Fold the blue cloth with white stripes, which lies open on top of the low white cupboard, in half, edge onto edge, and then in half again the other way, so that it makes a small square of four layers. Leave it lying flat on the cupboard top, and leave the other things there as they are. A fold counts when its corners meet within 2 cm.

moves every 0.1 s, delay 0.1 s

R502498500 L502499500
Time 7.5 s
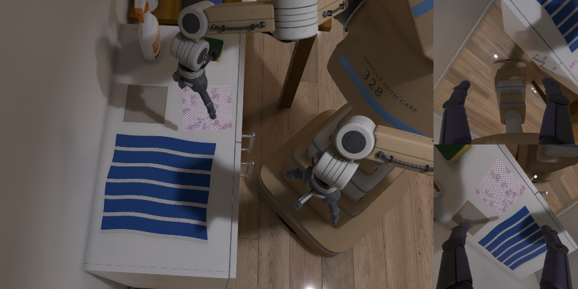C570 R485784387500600500567500426126t500426646i500574647e539696390 L556772316500600500434500575126t500575646i500426647e612696312

R502501500 L502502500
R502508500e497514497 L502509500e499509501
R502517500e497525494 L502517500e500515501
R501524500e496531493 L502523500e500520499
R501523500e496529494 L502523500e500520498
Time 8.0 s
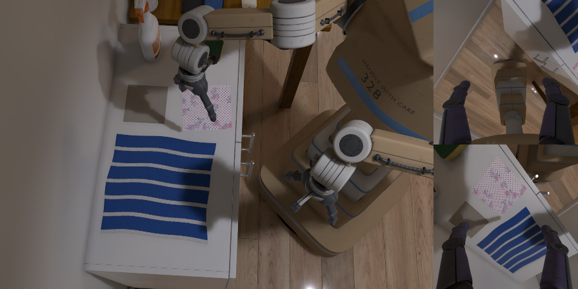C570 R485789387500600500567500425126t500426646i500574647e539701389 L556778316500600500434500575126t500575646i500426647e612700312

R502519500e497526496 L502521500e500519499
R502518501e497526496 L503519500e500519500
R502517501e497526496 L503516500e500518501
R502511500e498523497 L502511500e501515503
Re498514498
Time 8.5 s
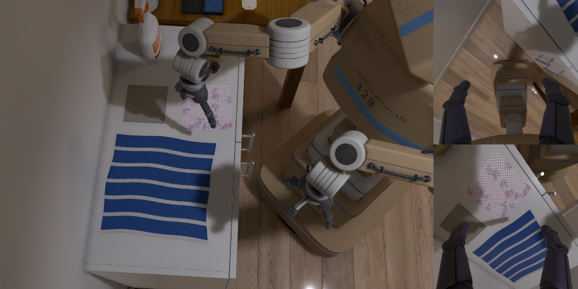C570 R485800388500600500567500425126t500426646i500574647e538715386 L556788316500600500434500575126t500575646i500426647e613709311

L502499501
hold
hold
R501499500
R499499499500500501500t500509500i500491500
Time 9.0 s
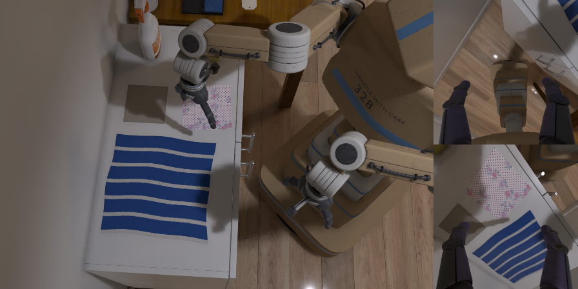C570 R485801387500600500567500426126t500426646i500574647e538718385 L556789316500600500434500575126t500575646i500426647e613710312

R492500496499499504500t500512500i500488500
R483503491498497507500t500511500i500489500
R474507485497496510500t500508499i500490499e492508500
R466510479495495512500t500506500i500489500
R461510474494494513500t500506500i500489500
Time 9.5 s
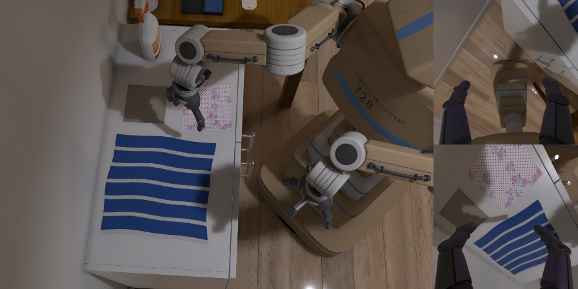C570 R475803383490599497570505428102t500440646i500558647e537720385 L556789316500600500434500575126t500575646i500426647e613710312

R461510471494493514500t500506500i500488500
R463510468493492515500t500507500i500489500
R465509465492491515500t500507500i500489500
R466508463491490514500t500508500i500495500
R470507462490490514500t500508500i500495500
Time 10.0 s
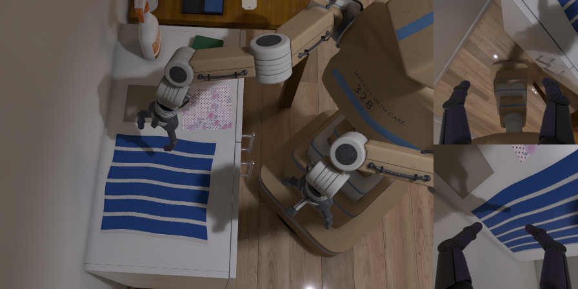C570 R455809366469593483577514438075t500450646i500542647e531728385 L556789316500600500434500575126t500575646i500426647e613710312

R474506460489490514500t500508500
R479505459489489513500t500503500i500499500
R483504459489489513500t500505499i500487498
R486503460489489512500t500502500i500499500
R491502459488488511500t500508499i500490498
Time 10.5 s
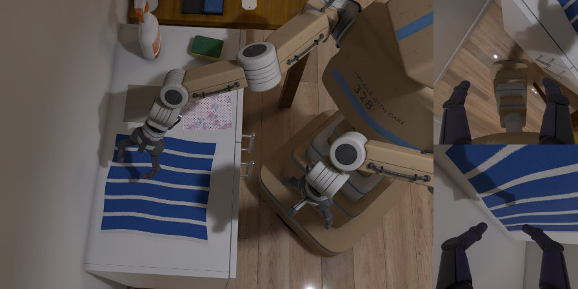C570 R442813344455580460584521450058t500459646i500534646e525739385 L556789316500600500434500575126t500575646i500426647e613710312

R495500460488488511500t500502500i500505500e492528501 L502499500
R500499461488488511500i500504500e494528501 Le498502502
R505499461488488509500i500506501e493526504
R507498464487488509500
R511498465487487509500
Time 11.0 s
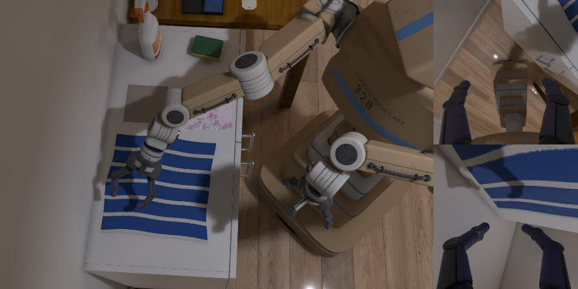C570 R440813323455562435589527464058t500462646i500537646e522750386 L556789316500600500434500575126t500575646i500426647e614710312

R514496467487487508500
R517494469487487507500
R520494473487488507500e498524505
R520494478489490506500
R520495483491491504500
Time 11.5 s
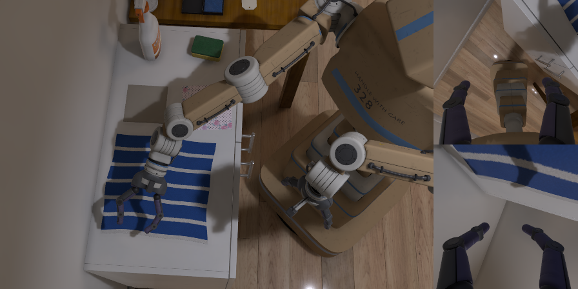C570 R447811306465540415592532477059t500462646i500538647e519761389 L556789316500600500434500575126t500575646i500426647e613710312

R514494490493494503500
R509496497
hold
hold
hold
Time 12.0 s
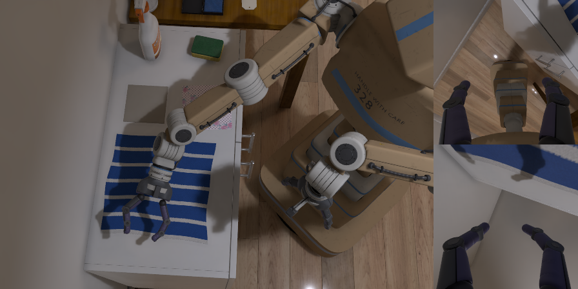C570 R451810301470532410592534481059t500462646i500538647e519765389 L556789316500600500434500575126t500575646i500426647e613710312

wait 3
R502498502501500502500
R500498504502499504500
R498498506504499506500
R495497508505499508500e499502502
R494496508507499510500
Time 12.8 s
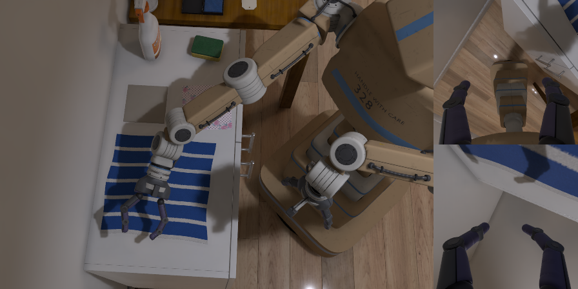C570 R449810303469534411590540484059t500462646i500538647e519766390 L556789316500600500434500575126t500575646i500426647e613710312

R492496510508498513500
R490495511510498515500
R488494513511498517500
R487492513512498519500e500499499
R486489514513497521500e499499500
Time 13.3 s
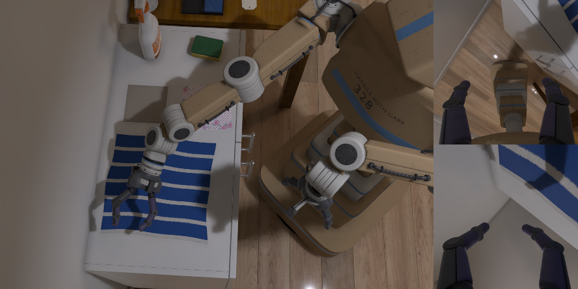C570 R441809308462540416577564496059t500462646i500538647e518765391 L556789316500600500434500575126t500575646i500426647e613710312

R485486513515496523500e499498501
R483483514516495525500e498500502
R484482513517494526500
R485479512519494527500
R485475510520493530500e498496502
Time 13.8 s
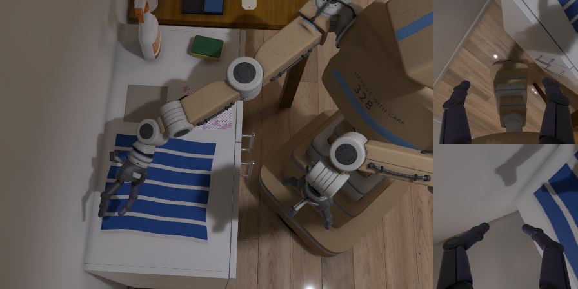C570 R431802314452544424541588524059t500462646i500538647e518763390 L556789316500600500434500575126t500575646i500426647e613710312

R487472508521492531500e500497500
R490471505522491531500e499497501
R494469501523490532500e501496499
R497469498525489533500e501496499
R501469495526488533500e499496499
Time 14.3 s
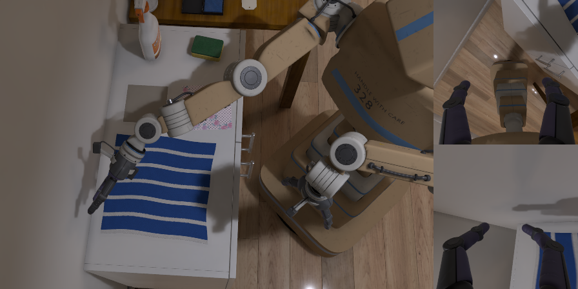C570 R423788316439542433484577562059t500462646i500538647e518761390 L556789316500600500434500575126t500575646i500426647e614710312

R505472492527487533500e501496498
R508473489528486534500e501495497
R512478486529485533500e501497498
R516483483531485533500e502498498
R519489482531485532500e503500496
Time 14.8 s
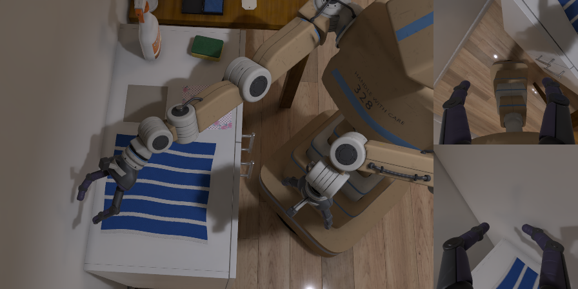C570 R425775310432537437437514576059t500462646i500538647e520759388 L556789316500600500434500575126t500575646i500426647e613710312

R521494482532484531500e503499496
R522500482532484530500e503499496
R523505483533484529500e505499496
R523512485534484528500e505500496
R522517488535484528500e505502496
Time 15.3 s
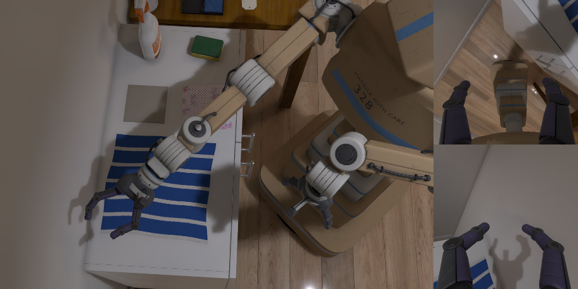C570 R434775299430536438433438540059t500462646i500538647e522760386 L556789316500600500434500575126t500575646i500426647e613710312

R520521492534485526500e505503497
R519525495535485525500e505504498
R515527500534486523500e505505498
R512529504534486523500e504505497
R510530508534487522500e504505498
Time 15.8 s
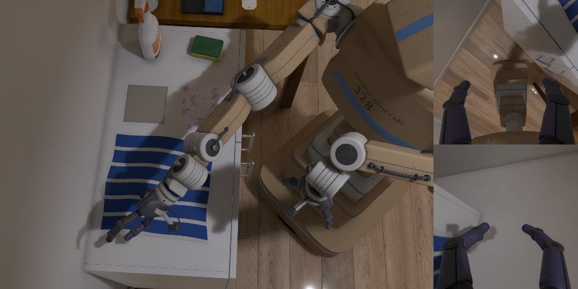C570 R442789295428541443468409475059t500462646i500538647e524762384 L556789316500600500434500575126t500575646i500426647e614711312

R507530512533489520500e505505499
R505528514531490519500e504506497
R502526517530490518500e503506497
R500524519530491517500
R498521521528492515500
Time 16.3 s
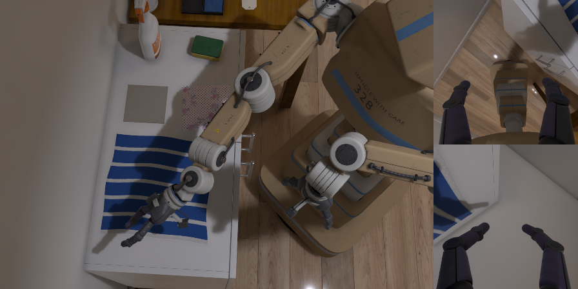C570 R443805301423544453508434425059t500462646i500538647e525766384 L556789316500600500434500575126t500575646i500426647e613710312

R497519522526493514500e502506498
R495515522524494513500e504505496
R495511521523495512500
R496509520521496511500
R495507520518497510500
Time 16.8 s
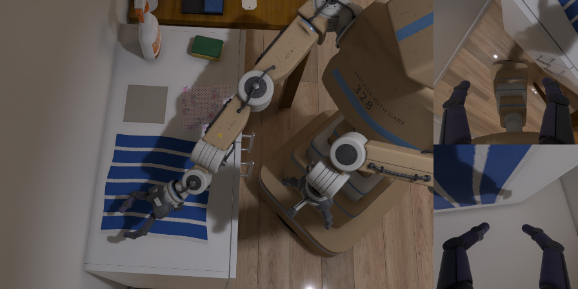C570 R439815311417543464529479407059t500462646i500538647e525769384 L556789316500600500434500575126t500575646i500426647e613710312

R496505518515497508500e502505499
R497504517514498507500e504505497
R498501514512498506500e503505497
R499501512509498505500
R499499509507499504500
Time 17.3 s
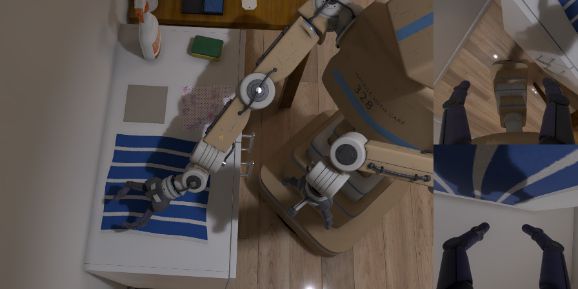C570 R435818318413540471535507407059t500462646i500538647e525770385 L556789316500600500434500575126t500575646i500426647e613710312

R500498507
R503498504502500501500
hold
hold
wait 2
R506497500501498499500 L501501499501499502500t500495500i500506500
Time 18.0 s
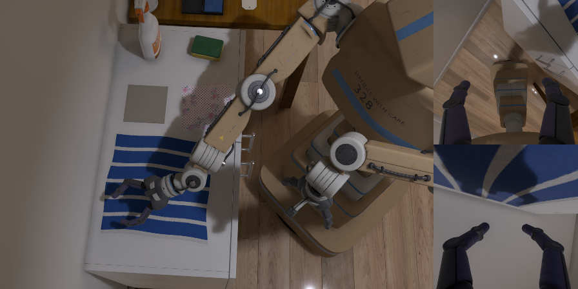C570 R434819320412539472535514407059t500462646i500538647e525771385 L556789316500600500434500575126t500575646i500426647e613710312

R509498496503495498500 L500503497501497503500t500488500i500512500
R512498492505493497500 L499505495502496504500t500488500i500512500
R515499490507491496500 L498507493502495505500t500490500i500511500
R519500487508488494500 L497509491503493506500t500493500i500511500
R521501488509487493500 L497510491504492507500t500495500i500511500
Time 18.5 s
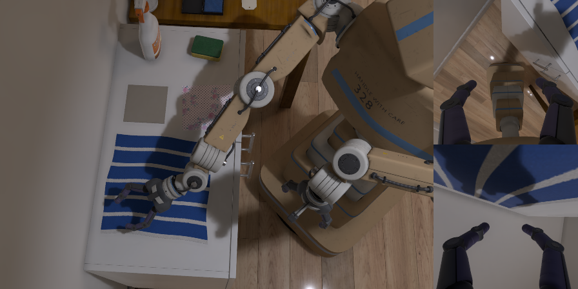C570 R438819315417544467544518412059t500462646i500538647e524768385 L554791314495600502430495571105t500561646i500439647e615712306

R523501489510486493500 L496510490504492508500t500495500i500511500
R525502491511486493500 L496511490504492509500t500494500i500511500
R525501494511487493500 L496511490503492508500t500493500i500511500
R526502497511487493500 L496511490504491508500t500492500i500510500
R526501500511487493500 L496511490504491508500t500492500i500505500
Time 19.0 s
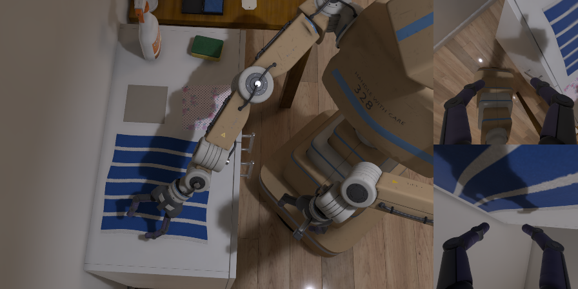C570 R449822309432561458566526430059t500462646i500538647e523763385 L551798309481598507422480559079t500552646i500456647e619717293

R526502503512487492500 L496512490504491509500t500492500i500503500
R526501506512488492500 L495512490503491509500t500492500
R527501509512488492500 L495512490504491509500t500501500i500507499
R528501512512488491500 L495513489504491509500t500489498i500523495
R528501514512489491500 L495513489504491509500t500495499i500507499
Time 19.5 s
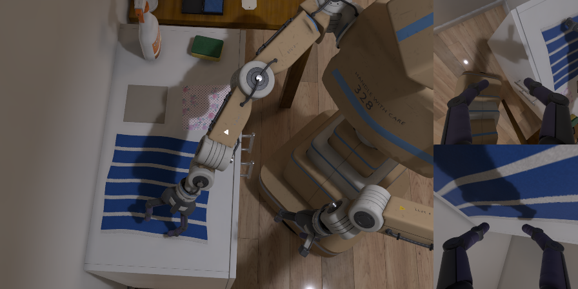C570 R462824309451577459584528453059t500462646i500538647e522756385 L548805303465593510417464544062t500541646i500462647e624724282

R528500517512489491500 L495513489504491509500t500498500i500494501
R528500520513490490500 L495513489504491509500
R528499523513490490500 L494514489504490509500
R528499525513491490500 L494514489504490509500i500496500
R528499529513492489500e505491497 L493514489504490510500
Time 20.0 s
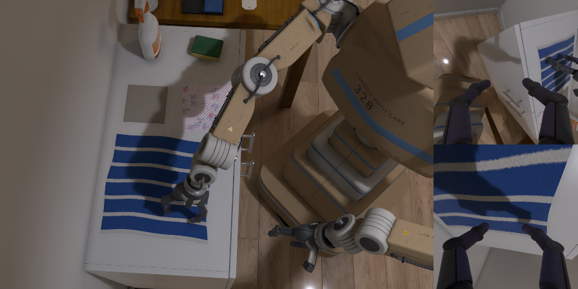C570 R476825317472591470595521477059t500462646i500538647e523751385 L544812297449586509418449526058t500539646i500464647e629734274

R529500530513492489500 L494514489505490510500
R526502530512494490500 L495513490504490510500
R522504527510495491500 L495511491503491508500
R518504522508496492500 L497509493502494506500
R513504517506498494500 L498506496502496505500
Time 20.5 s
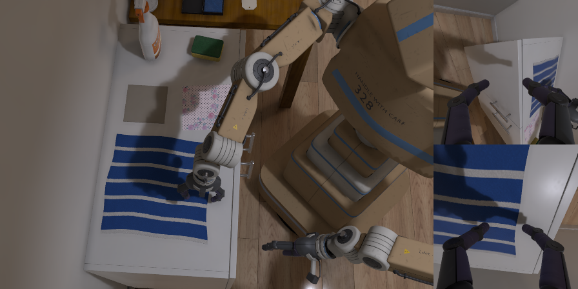C570 R489826330492599487599508493059t500462646i500538647e523747385 L540820291435576505424435508060t500539646i500462647e634745269

R508502510 L499502498
L500499500
R502499504
hold
hold
hold
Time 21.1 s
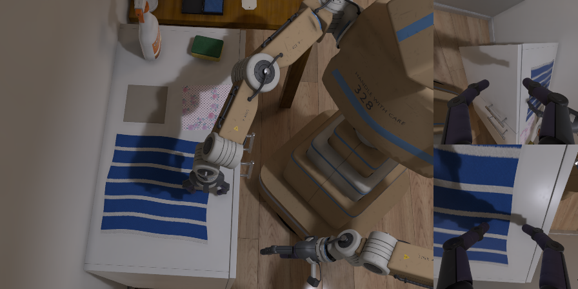C570 R492827334497600493600503495059t500462646i500538647e523747385 L539821289432573504427432504060t500539646i500462647e635748267

hold
L501497502
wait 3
R502499503
R503501504
R503503504
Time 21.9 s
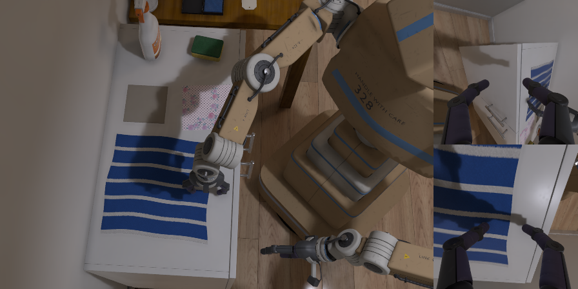C570 R492827334497600493600503495059t500462646i500538647e523747385 L539821290432573504427432504060t500539646i500462647e635748267

R503504504
R503505504
R502505503
R502498502
hold
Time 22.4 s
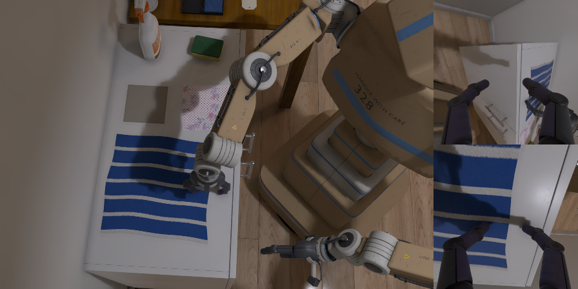C570 R493830334497600493600502494059t500462646i500538646e522748386 L539821290432573504427432504060t500539646i500462647e635748267

R501498502
hold
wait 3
R502499503
R502500503501500500500
R505499502502500499500
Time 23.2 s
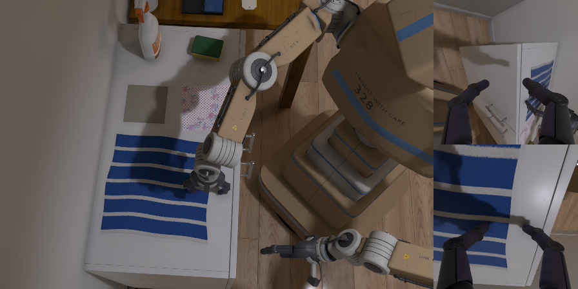C570 R493829334497600493600503495059t500462646i500538647e522748386 L539821290432573504427432504060t500539646i500462647e635748267

R510498501502500498500
R518498501503500497500
R526499501505500496500
R532499500505500497500
R535500501503500498500
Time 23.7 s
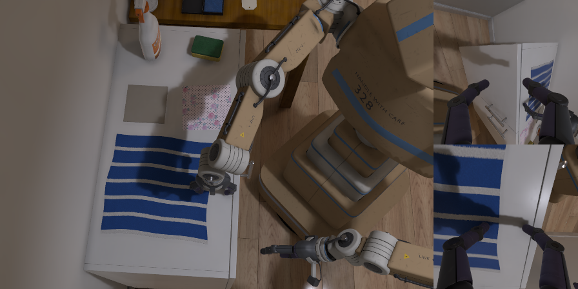C570 R499829334501600498600498495059t500462646i500538647e527749381 L539821290432573504427432504060t500539646i500462647e635748267

R534500502
R532500502
R526500501
R519500501
R512500502t500499500
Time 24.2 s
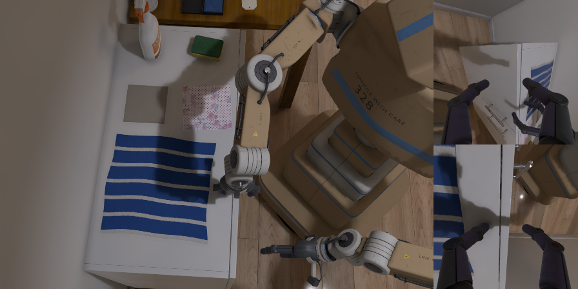C570 R515830333503600501600498495059t500462646i500538647e525747383 L539821290432573504427432504060t500539646i500462647e635748267

hold
Rt500500501
Rt500501501
R501499502500500500500
R499497502
R497495503499500500500t500502500
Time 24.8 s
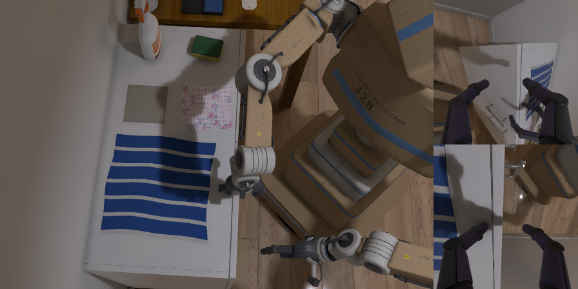C570 R518830333502600501600498495061t500461646i500538647e525747384 L539821290432573504427432504060t500539646i500462647e635748267

R492492503t500501500e499492502
R486490503498500501500e499488503
R477490503497500501500e498490504
R470492504497500502500e498493503
R466497505497500502500
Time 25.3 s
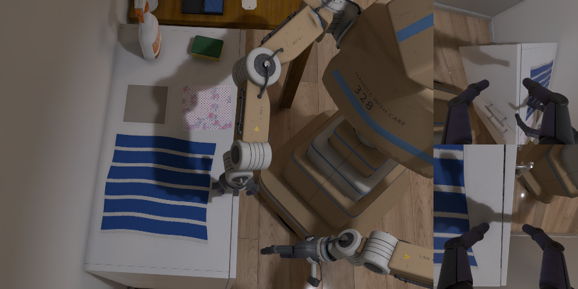C570 R512826333501600498600499495059t500462647i500538647e523743386 L539821289432573504427431504060t500539646i500462647e635748267

R466500504496500503500
R470505504
R477508504498500502500
R486507502
R493507502
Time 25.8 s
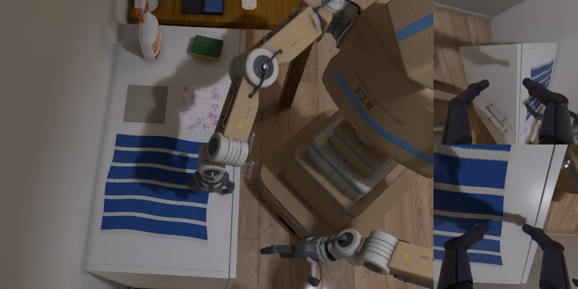C570 R495828334498600494600501495059t500462647i500538647e522745387 L539821290432573504427432504060t500539646i500462647e635748267

R498504502499500501500
hold
R501501502
hold
hold
R501501502498500498500
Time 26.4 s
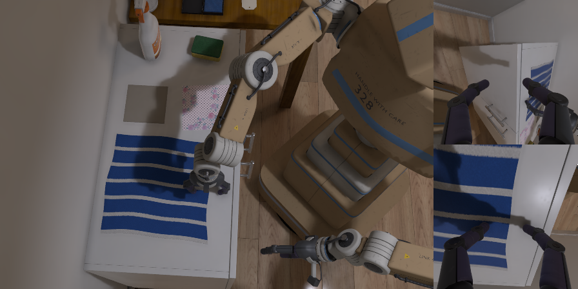C570 R493830334498600492600502495060t500462647i500539646e522746386 L539821290432573504427432504060t500539646i500462647e635748267

R500499503495500494500
R500499503495500495500i500499501
R502499503497500497500
Rt500498500
R502500502
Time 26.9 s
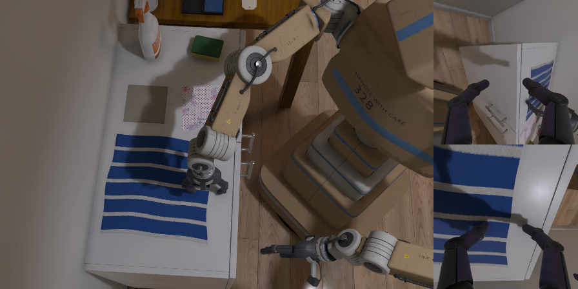C570 R492829335503599487600496495059t500462646i500538647e519746390 L539821290432573504427432504060t500539646i500462647e635748267

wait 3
Rt500498500
hold
R506500502501500500500
R511500501503500500500
R520499500506500499500
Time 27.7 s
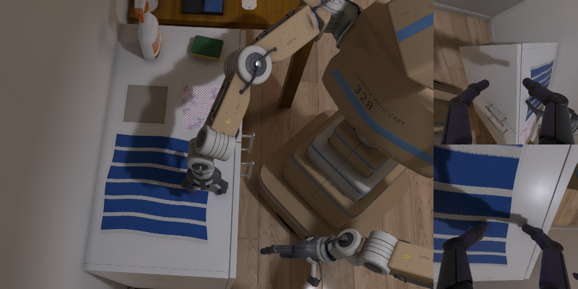C570 R493829334504599487600496495061t500460646i500538647e519746390 L539821290432573504427432504060t500539646i500462647e635748267

R528499499508500499500t500501500
R533499499508500499500t500502500
R536499500506500499500
R535499501t500502500
R533499501
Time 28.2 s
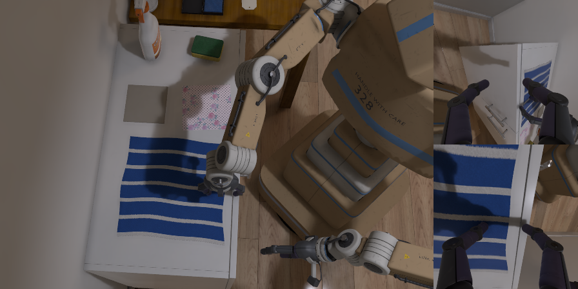C570 R506829333504600499600496495061t500460646i500538647e526746383 L539821290432573504427432504060t500539646i500462647e635748267

R526498501t500502500
R519499501
R511499502
R505499502t500499500
hold
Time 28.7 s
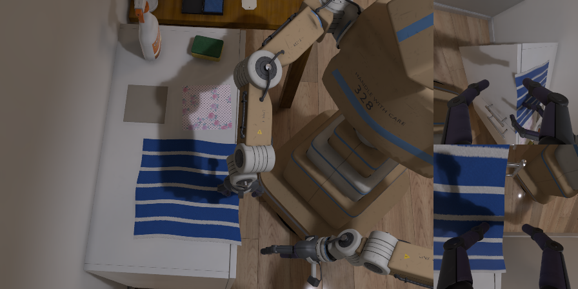C570 R517829333504600499600496495059t500462646i500538647e524744385 L539821290432573504427432504060t500539646i500462647e635748267

hold
R500500502
R501500502501500500500
R503500502e505499495
R505500502e503497497
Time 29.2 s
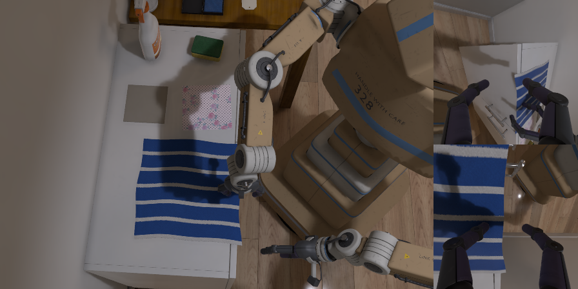C570 R518829332505600500600495495060t500461646i500538647e525745384 L539821290432573504427432504060t500539646i500462647e635748267

R508500502e500497499
R509500502t500501500
hold
R503499502
R502496504
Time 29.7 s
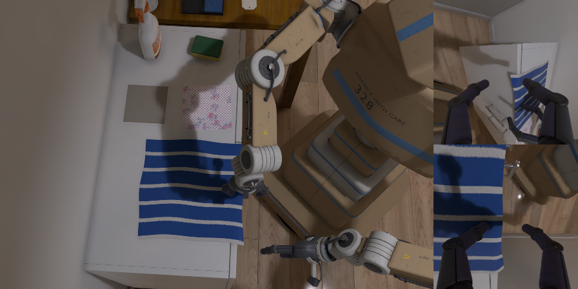C570 R520829333504600501600496495061t500460646i500538647e525743384 L539821290432573504427432504060t500539646i500462647e635748267

R503492507499500501500t500502500
R504490512500500504500t500501500e495488508
R506491517501500508500e496484509
R508493523501500512500e497484509 L499501503
R509495528501500515500t500499500e500483507 L496505505
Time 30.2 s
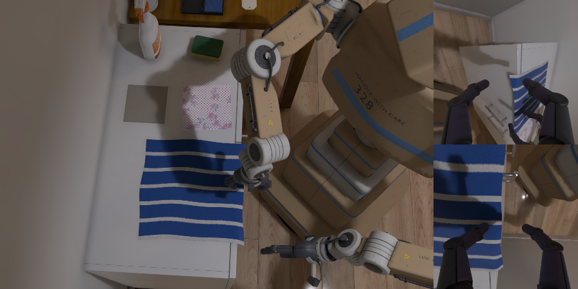C570 R522826338496600501600504495059t500462646i500538647e523738388 L539821290432573504427432504060t500539646i500462647e635748267

R510498531501500517500e505483502 L491509508
R510501533501500518500e512482496 L487512510
R511505533502500518500e518487488 L484515513
R510508532502500518500e525492481 L481517515
R507512532502500518500e528501476 L477518516
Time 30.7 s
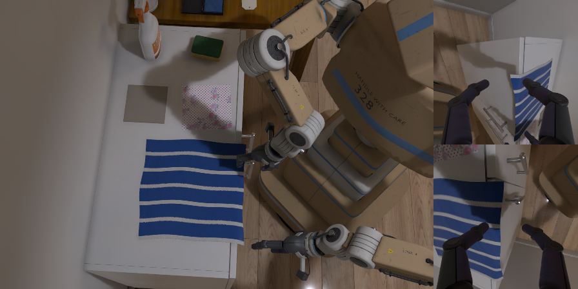C570 R526827354465593502593535495060t500461646i500538647e526729388 L533828294432573504427432504060t500539646i500462647e628752271

R503514530501500517500 L476517515
R495515525501500516500 L473513512
R487515519501500515500 L471509510
R479510512501501509500 L473504507
R475504507 L478501505
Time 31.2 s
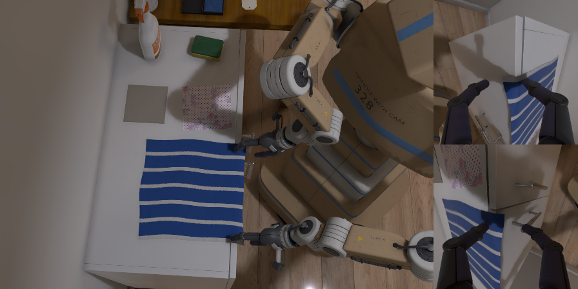C570 R523835366440580503580561496060t500461646i500538647e539735376 L518836300432573504427432504060t500539646i500462647e616759281

R479500504 L484498502
R486499502 L489498501
R493498501 L495498501
hold
hold
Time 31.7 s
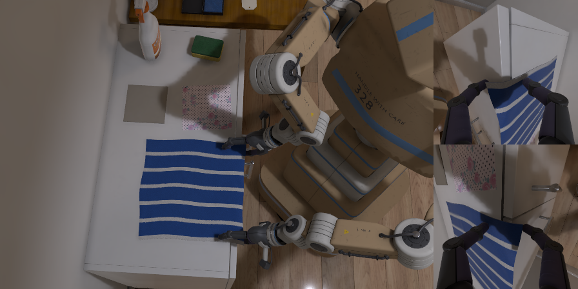C570 R514835368439579504579561496060t500461646i500538647e534736379 L511836301432573504427432504060t500539646i500462647e610762288

hold
hold
hold
R502498501 L502499499
hold
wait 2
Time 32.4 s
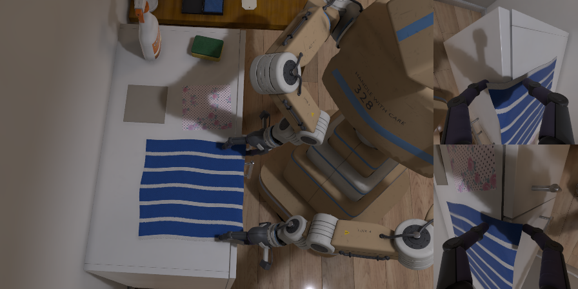C570 R515835368439579504579561496060t500461646i500538647e534736379 L512836301432573504427432504060t500539646i500462647e610762288

R502498500500500501500t500505500i500495499 L502498502t500495500i500505500
R503497500499499501500 L503497502
R504497500t500505500i500495500 L503496501t500495500i500505500
R503497500t500505500i500495500 L503496501t500495500i500505500
R503497500t500505500i500495500 L504496501t500495500i500505500
R504497501t500505500i500495500 L504496501t500495500i500505500
